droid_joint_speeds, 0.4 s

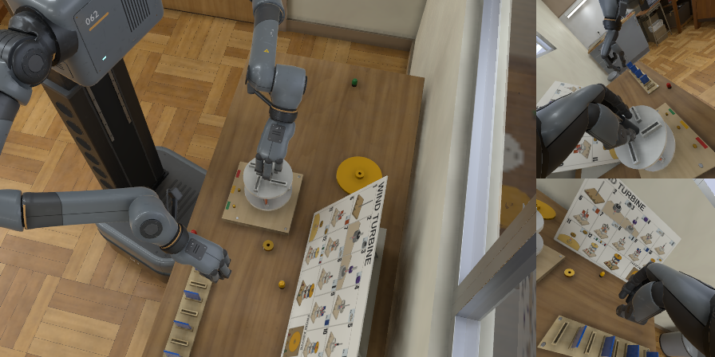R joints 14 73 -43 119 31 -45 51, 535 -275 156, 3 0 -100, 98 19 3, 11, tips 17 33 124, 25 61 124, 6 61 125, -13 40 66. L joints 32 40 -48 112 62 -59 -14, 500 1 174, -1 -8 -100, -30 95 -7, 19, tips 16 -28 124, 25 -64 125, 6 -65 124, -14 -43 57. Torso joints 756. Base. Camera 904 -566 1337, -29 40 -87, 84 55 -2

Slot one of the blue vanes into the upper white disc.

[0.00, 0.04, -0.02, -0.01, 0.07, 0.11, -0.12, 0.88, 0.000, 0.000, 0.000, 0.000, 0.000, 0.000, 0.000, 0.000, 0.000, 0.000, 0.000, 0.000, 0.02, 0.01, 0.02, 0.00, 0.03, -0.02, 0.00, 0.70, 0.000, 0.000, 0.000, 0.000, -0.003, -0.001, 0.000, 0.000, 0.000, 0.001, 0.005, 0.013, 0.000, 0.000, 0.000, 0.000]
